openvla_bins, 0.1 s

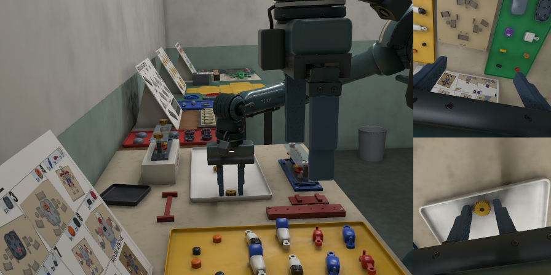R 60 130 1084, 3 97 25, -100 4 -1, 36. L 97 9 431, 4 97 26, -1 26 -97, 110. Base. Camera 429, -4 -97 -26

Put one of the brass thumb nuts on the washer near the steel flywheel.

128 129 128 128 128 128 83 128 128 128 128 128 128 255 128 128 128
